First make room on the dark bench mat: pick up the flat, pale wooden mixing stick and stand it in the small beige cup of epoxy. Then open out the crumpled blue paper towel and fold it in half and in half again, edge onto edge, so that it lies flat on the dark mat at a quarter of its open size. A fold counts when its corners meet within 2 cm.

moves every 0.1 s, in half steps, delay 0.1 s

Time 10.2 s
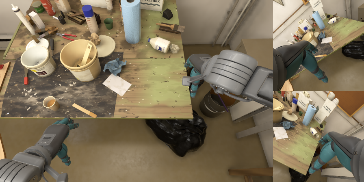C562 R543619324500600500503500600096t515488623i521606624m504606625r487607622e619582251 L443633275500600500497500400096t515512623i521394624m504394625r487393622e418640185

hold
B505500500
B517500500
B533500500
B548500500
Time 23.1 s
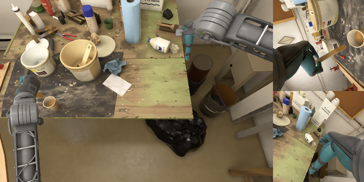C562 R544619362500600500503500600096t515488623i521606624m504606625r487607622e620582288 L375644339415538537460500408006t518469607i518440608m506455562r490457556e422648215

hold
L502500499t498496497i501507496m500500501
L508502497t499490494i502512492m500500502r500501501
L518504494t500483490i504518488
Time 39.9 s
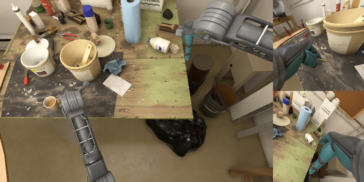C562 R544619362500600500503500600096t515488623i521606624m504606625r487607622e620583288 L421681344517593533589500454000t515458624i522445625m504450625r488452621e461679240

L508500504533496484500
L509504505535498483500
L508508504535498483500
L508508504533496484500
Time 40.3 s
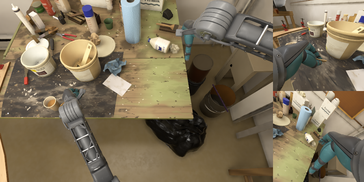C562 R544619362500600500503500600096t515488623i521606624m504606625r487607622e620583288 L424681345527580553590500456000t515458624i522445625m504450625r488452621e468683236

L508508504535496486500e522516463
L509508505535496486500e507512454
L508510504535498486500i499508497e498508448
L508510504533498484500e500506454
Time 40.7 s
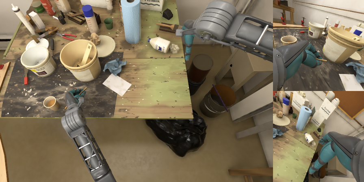C562 R544619362500600500503500600096t515488623i521606624m504606625r487607622e620583288 L426682347533560573591500458000t515458624i522445625m504450625r488452621e472686226

L509510505533498484500e506506462
L508510504532496485500e504504466
L507514502526496488500t502494498i499506498m500502499e495502468
L503518500515498493500t501498499i500502499m500501499
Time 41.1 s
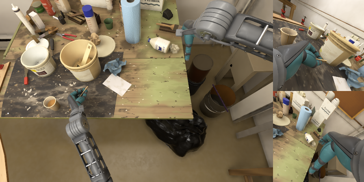C562 R544619362500600500503500600096t515488623i521606624m504606625r487607622e620582288 L427683348537542583592500460000t515458624i522446625m504450625r488452621e473687221

L501520502t500501500i500499500m500499500r500499500
L501516502t500503500i500497500m500497500r500496500
L501512502t500505500i500495500m500495500r500494500
Lt500518500i500484500m500482500r500481501
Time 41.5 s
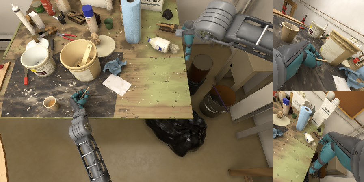C562 R544619362500600500503500600096t515488623i521606624m504606625r487607622e620583288 L428686348537537585592500460000t515460624i522443625m504448625r488450621e472687218

Lt500520500i500483500m500479500r500477501
Lt500515500r500483500
Lr500491499
hold
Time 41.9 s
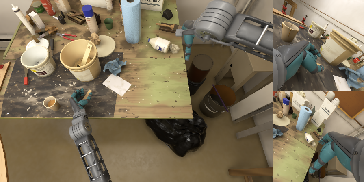C562 R544619362500600500503500600096t515488623i521606624m504606625r487607622e620583288 L428687348537537585592500460038t515480624i522426625m504426625r488427622e472687218

Lr500498500
hold
hold
hold
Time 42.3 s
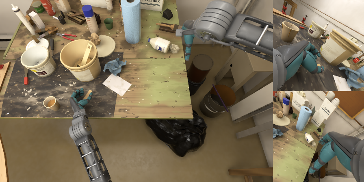C562 R544619362500600500503500600096t515488623i521606624m504606625r487607622e620583288 L428687348537537585592500460039t515480624i522426625m504426625r487425621e472687218

hold
hold
L500492500
L500480500
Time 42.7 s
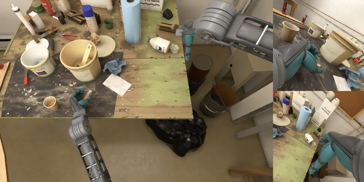C562 R544619362500600500503500600096t515488623i521606624m504606625r487607622e620583288 L428687348537537585592500460039t515480624i522426625m504426625r487425622e472687218

L500466500498500501500
L499460498494502502500
L498464497485504507500
L495472496479504512500
